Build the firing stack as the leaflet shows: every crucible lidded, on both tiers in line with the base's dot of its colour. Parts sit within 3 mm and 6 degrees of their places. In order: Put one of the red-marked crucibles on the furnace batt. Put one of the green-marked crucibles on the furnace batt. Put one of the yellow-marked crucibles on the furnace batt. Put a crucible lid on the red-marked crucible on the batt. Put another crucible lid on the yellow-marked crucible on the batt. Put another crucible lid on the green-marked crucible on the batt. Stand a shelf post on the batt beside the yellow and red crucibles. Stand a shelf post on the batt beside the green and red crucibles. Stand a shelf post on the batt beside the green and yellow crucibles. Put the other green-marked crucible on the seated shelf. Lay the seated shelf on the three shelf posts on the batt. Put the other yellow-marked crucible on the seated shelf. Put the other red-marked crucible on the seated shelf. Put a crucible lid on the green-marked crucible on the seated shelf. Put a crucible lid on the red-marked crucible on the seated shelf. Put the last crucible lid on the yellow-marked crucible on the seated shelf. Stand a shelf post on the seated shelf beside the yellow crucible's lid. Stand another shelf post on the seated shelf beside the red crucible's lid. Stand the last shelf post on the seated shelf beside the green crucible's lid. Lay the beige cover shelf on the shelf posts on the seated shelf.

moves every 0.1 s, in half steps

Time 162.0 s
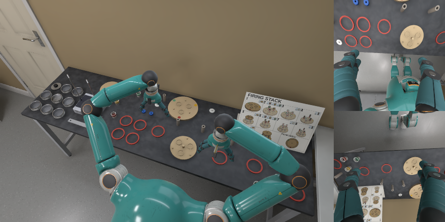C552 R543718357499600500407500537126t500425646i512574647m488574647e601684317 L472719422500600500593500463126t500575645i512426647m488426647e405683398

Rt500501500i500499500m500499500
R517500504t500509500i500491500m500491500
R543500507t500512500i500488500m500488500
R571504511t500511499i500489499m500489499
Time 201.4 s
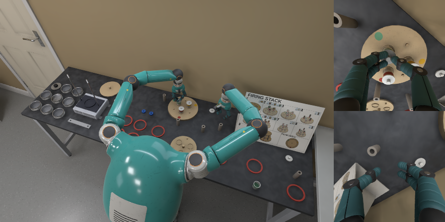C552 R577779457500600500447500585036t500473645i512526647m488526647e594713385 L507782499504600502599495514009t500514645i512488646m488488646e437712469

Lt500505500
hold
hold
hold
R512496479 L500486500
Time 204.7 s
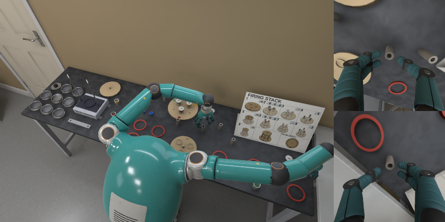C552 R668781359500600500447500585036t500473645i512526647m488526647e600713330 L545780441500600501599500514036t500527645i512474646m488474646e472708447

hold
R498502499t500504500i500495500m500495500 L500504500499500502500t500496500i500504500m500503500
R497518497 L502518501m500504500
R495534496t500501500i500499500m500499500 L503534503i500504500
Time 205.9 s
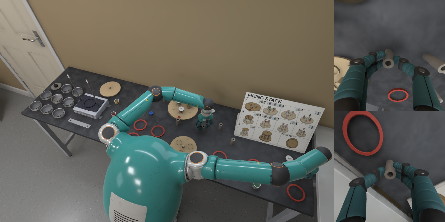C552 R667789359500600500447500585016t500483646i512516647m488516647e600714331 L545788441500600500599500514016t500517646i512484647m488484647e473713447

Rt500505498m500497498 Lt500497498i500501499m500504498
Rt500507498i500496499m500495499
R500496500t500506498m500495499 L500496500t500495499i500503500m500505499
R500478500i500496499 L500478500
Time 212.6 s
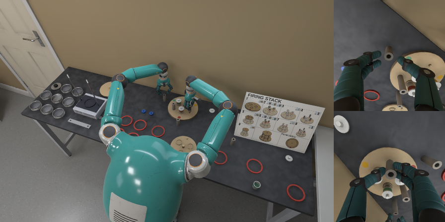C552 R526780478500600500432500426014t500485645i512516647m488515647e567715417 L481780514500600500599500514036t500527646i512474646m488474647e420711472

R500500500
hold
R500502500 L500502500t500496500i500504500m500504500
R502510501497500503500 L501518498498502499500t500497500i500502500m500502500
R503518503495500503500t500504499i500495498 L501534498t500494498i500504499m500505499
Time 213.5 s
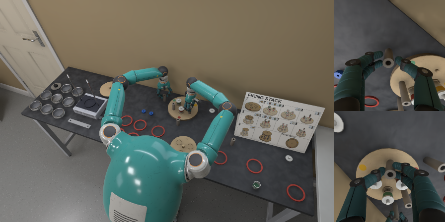C552 R527785478499600498432497426014t500484646i512515646m488515646e567718418 L481788513500600500599500513026t500522645i512478646m488479646e420715473

Lt500501501i500500501m500500501
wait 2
Ri500497499 Lt500501500
Rt500504499i500498499m500497499 L500500500t500495500i500505500m500505500
R500502500t500501500i500499500m500499500 Lm500506500
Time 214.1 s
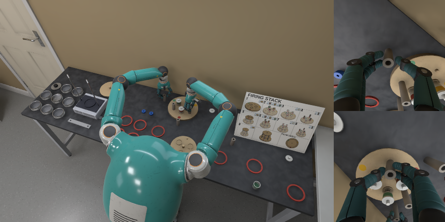C552 R527785478499600498432497426014t500484646i512515646m488515646e567718418 L481788513500600500599500513023t500520646i512480647m488481647e420715473

R500504500t500499500i500501500m500501500e500492500 L500502500t500495500i500506500m500506500
Rt500498500i500502500m500502500e500494500 Lt500495500i500506500m500505500e501494498
Rt500496500i500503500m500503500 Lt500497499i500503499m500503499
Rt500495500i500504500m500504500 Lt500494498i500503498m500504498
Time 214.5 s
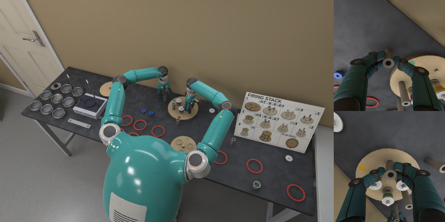C552 R527786478499600498432497426020t500481646i512518646m488517647e567718418 L481788513500600500599500513015t500517646i512484647m488485647e420714473

Rt500495500i500505500m500505500 Li500503498
Lt500493498i500505499m500505499
Lt500494498m500505499
R500494500 L500496500
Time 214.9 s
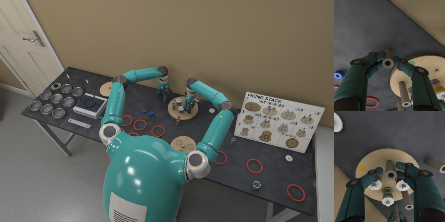C552 R527786478499600498432497426028t500477646i512522646m488522647e567718418 L481788513500600500599500513014t500515645i512485647m488485647e420715473

R500470500 L500478500
R504446495t500496500i500504501m500504500 L500462500500502500500
R521446471t500490500i500510501m500510500 L500464500500514500500
R541464443 L499476502500530500500
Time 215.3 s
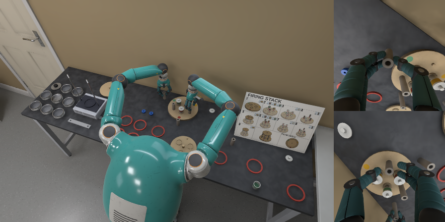C552 R530776474499600498432498426040t500471646i512528647m488528647e570713415 L481782513500600500600500506014t500515645i512485647m488485647e420712472

R558482426500502500500e570474433 L497482503500536500500
R564494415500504500500 L495484503500536500500
R565498411500504500500 L491484505500536500500
R566500412 L488484506500536500500
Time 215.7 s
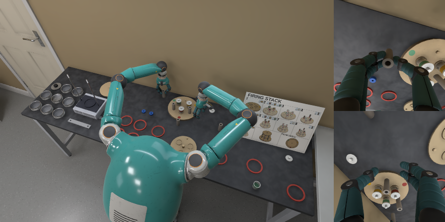C552 R543774455499600499431499428047t500467646i512531647m488532647e585710398 L479778514500600500598500478014t500515645i512485647m488485647e419712472

R566500412498502499500 L488486506500536500500
R566502412498504499500e551492402 L487488507500536500500
R566500412 L485490509500536500500
R565500414500502500500 L485492509500536500500
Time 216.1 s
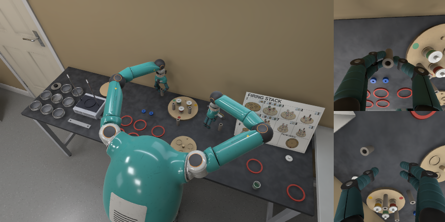C552 R558774436499600499429499429048t500467646i512531647m488532647e597709377 L476775516500600500588500452014t500515645i512485647m488485647e417711472

R565502414500502500500 L485492509500536500500
R565500414500504500500 L485492509500536500500
R563500412 L485494509500536500500
R565500411498502499500 L484496510500536500500
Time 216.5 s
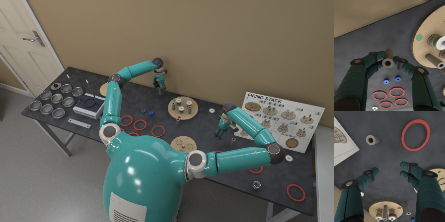C552 R572775416499600500428500431048t500467646i512531647m488532647e602710351 L473774518500600500571499430014t500515645i512485647m488485647e415712472

R566504412498504499500 L482496509500536500500
R565510414 L482498509500536500500
R559516417498502499500 L484500510500536500500e494500501
R556522424498502499500e475508410 L484500510500536500500e496498499
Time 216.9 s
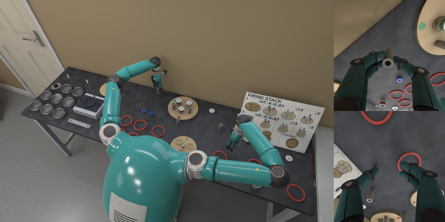C552 R585777397500600500426500433048t500467646i512531647m488532647e598711327 L469774520500600500549499413014t500515645i512485647m488485647e412712472

R544530443500502500500 L484500510500536500500
R530532460500502500500 L482504509500536500500
R516520480 L484506510500536500500
R505506494 L487508507500538500500
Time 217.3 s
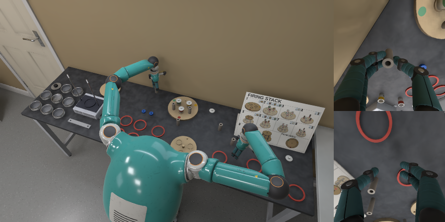C552 R591782390500600500426500433048t500467646i512531647m488532647e594712317 L466775522500600500523499403014t500515645i512485647m488485647e411713472

L491508505500538500500
L495508503500534500500
L499504502499520502500
L500502500
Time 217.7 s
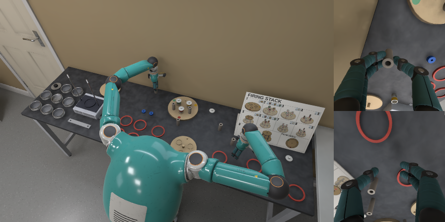C552 R591782390500600500425500433048t500467646i512531647m488532647e594712317 L465776523500600499503499400014t500515645i512485647m488485647e410715473

L500500500500500500500
hold
B500499499
B499495490
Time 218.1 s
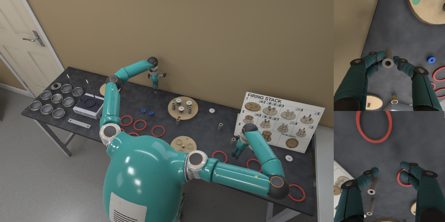C552 R591782389500600500425500434048t500467646i512531647m488532647e594712317 L465776523500600499503499400014t500515645i512485647m488485647e410715473

B497489473
B495481455
B494476445
B494475442
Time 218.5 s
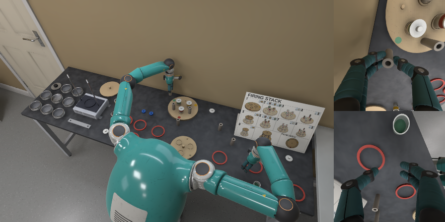C552 R603782365500600500417500445048t500467646i512531647m488532647e596712296 L497776515500600499489499401014t500515645i512485647m488485647e431715473

B494478447
B496483460
B498491478
hold
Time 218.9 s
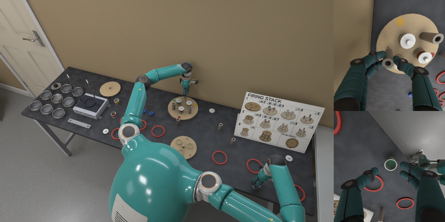C552 R609782346500600500411500454048t500467646i512531647m488532647e594712275 L519776506499600499479499402014t500515645i512485647m488485647e454715471

hold
hold
hold
hold
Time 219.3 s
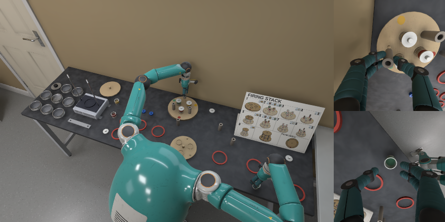C552 R608782348500600500412500453048t500467646i512531647m488532647e594712276 L518776507500600499479499402014t500515645i512485647m488485647e453715471

hold
hold
R498532496t500505500i500496500m500496500 L505520497504500498500
R497562495t500504499i500497499m500497499 L509538495505500497500
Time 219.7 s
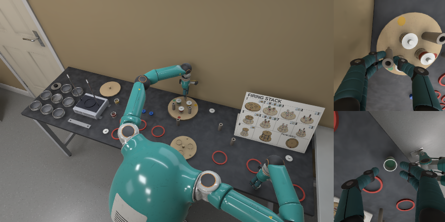C552 R608787347500600500412500453044t500469646i512530647m488530647e594712276 L519779506500600501479501402014t500515645i512485647m488485647e453715472

R498558496i500497500m500497500 L507536498504500498500
R500538500t500503499i500497499m500498500 L503520500
R500518500t500506499i500495499m500496500 L500512500
Rt500501500i500499500m500499500 L500510500
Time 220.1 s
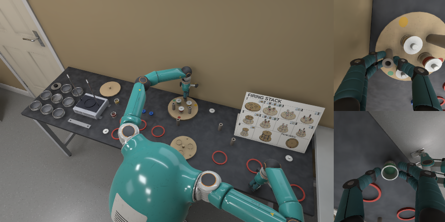C552 R608794347500600500412500453035t500474645i512526646m488527646e596711278 L519783506501600502479502402014t500515645i512485647m488485647e452717472

R500500500t500498500 L500506500
Rt500497501
Ri500501500
hold
Rt500504500i500496500m500496500 Lt500496499i500504499m500504499
R500502500t500505500i500495500m500495500 L500502500t500499500i500501500m500501500
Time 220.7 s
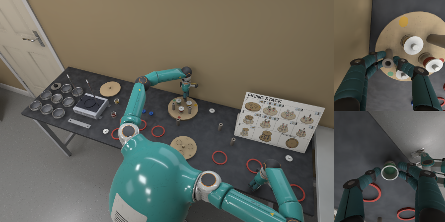C552 R608794347500600500412500453035t500473645i512525647m488525646e596711278 L519784506501600502479502402014t500516646i512485647m488485647e452718472

Rt500505500i500495500 L500504500t500501500i500499500m500499500
Rt500505500i500495500m500495500 Lt500502500i500498500m500498500
Rt500502500i500499500m500499500 Lt500503500i500496500m500496500
Rt500503499i500498499m500498499 Lt500504500i500495500m500495500
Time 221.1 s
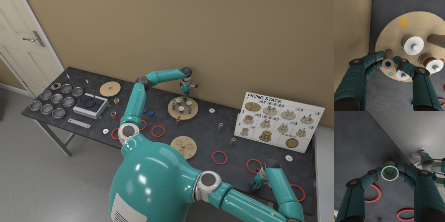C552 R608794347500600500412500453028t500477646i512522647m488522647e596711278 L519784506501600502479502402020t500518646i512482647m488482647e452718472

Rt500506498i500496499m500496499 Lt500505500i500494500m500494500
Rt500507497i500495498m500495498 Li500497500m500496500
Rt500507498i500494499m500494499
R500496500 L500494500m500500499
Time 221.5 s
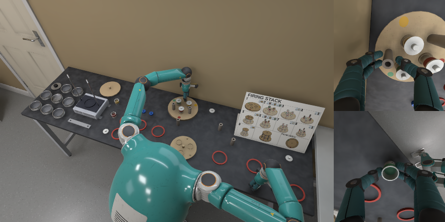C552 R608794347500600500412500453026t500478645i512521646m488521646e596711278 L519784506501600502479502402028t500523646i512478647m488478647e452718472

R500478500 L500470500
R496458502 L499446494
R481446513 L498446468500498500500
R463442529 L493464438500496500500
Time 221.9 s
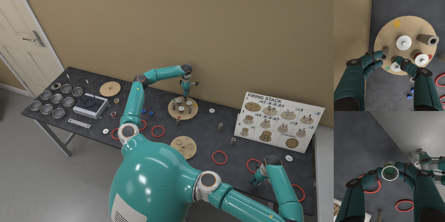C552 R605785349500600500412500453026t500478645i512520647m488521647e595711277 L519775501501600502480503402028t500523646i512478647m488478646e451714472

R446448544 L491482418500494500500
R433456557 L491492406497494500500e465472495
R428466563 L490498402497494500500e475476495
R429472566 L490498402499494502500
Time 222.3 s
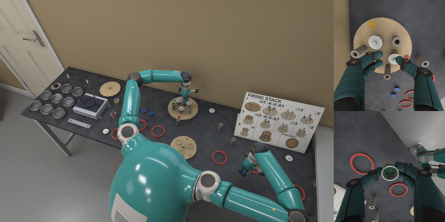C552 R591776362500600500412500453026t500478645i512520647m488521647e601711286 L517773481501600502485502401028t500523646i512478647m488478646e443708471

R431476570 L491500400497494500500
R434478572 L491500403497494500500
R439480579e529484611 L490500402497494500500
R445484584 L491500400497494500500
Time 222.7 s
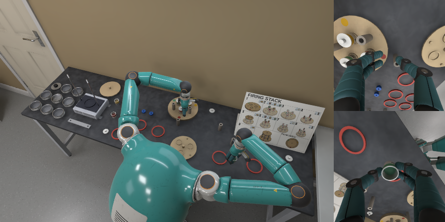C552 R577771378500600500412500453026t500478645i512520647m488521647e609709309 L514773459501600502489502401028t500523646i512478647m488478646e441706470

R454484589 L490502402497494500500e513482493
R461488592 L491504403497494500500
R476490596 L490506402499494502500
R489492599 L490510402499494502500
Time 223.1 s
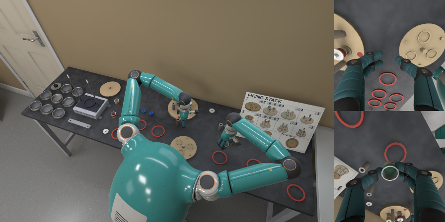C552 R570769399500600499412500453026t500478645i512520647m488521647e610707334 L512774437500600502494502400028t500523646i512478647m488478646e446702469

R502492599e482500589 L490514402497494500500
R510494598e480500579 L491518403497494500500
R520496599e478502572 L492524408497494500500
R529498598 L493530420e559498484
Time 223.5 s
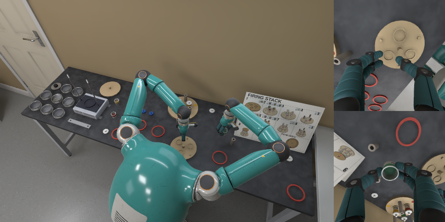C552 R573768421499600499412499453026t500478645i512520647m488521647e606707353 L510779417500600501498501400028t500523646i512478647m488478646e457701466

R536498596 L492536440497496500500e550504486
R538498593 L496536461498496499500
R541502590 L498524480
R541500582
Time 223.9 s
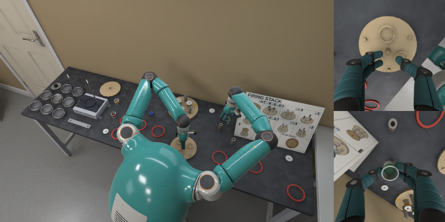C552 R581768441499600499412499453026t500478645i512520647m488521647e599710368 L510785409500600500500500400028t500523646i512478647m488478646e466702464

R536500567
R528500551
R519500528
hold
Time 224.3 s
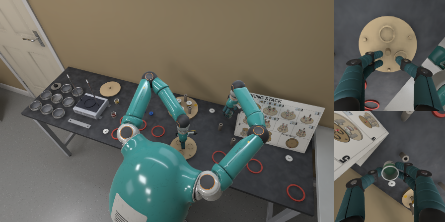C552 R586768450500600499412500453026t500478645i512520647m488521647e594713377 L509785409500600500500500400028t500523646i512478647m488478646e465702464

hold
hold
L503514503t500498499i500502499
L507528503t500493498i500506498m500504499
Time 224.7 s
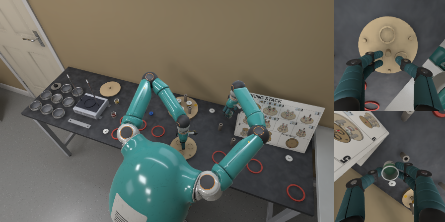C552 R587767450500600500412500453026t500478645i512520647m488521647e594713376 L510787410500600500500500400026t500522645i512479647m488478646e466703464

L506532502t500496500i500504500m500503500
L504530501t500497499i500502499
L500520500t500492497i500507498m500507498
L499508502t500496500i500504500m500504500
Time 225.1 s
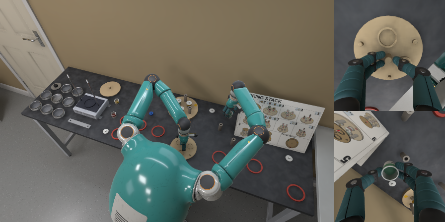C552 R587768450500600500412500453026t500478645i512520647m488521647e594713376 L511792410500600500500500400013t500514643i512485645m488484645e468707465

Lt500499502m500503501
Lt500505502i500501501m500502501
Li500503501m500504501
Li500504500m500505500
